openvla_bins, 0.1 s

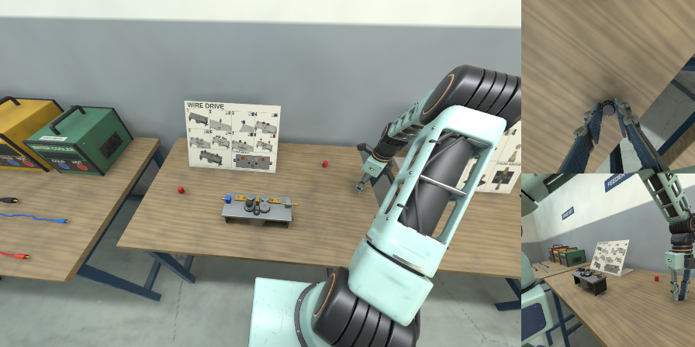R 436 56 828, 0 65 76, 70 -54 46, 25. Base. Camera 692, 0 -65 -76

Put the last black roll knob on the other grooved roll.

128 123 122 128 128 128 0 128 128 128
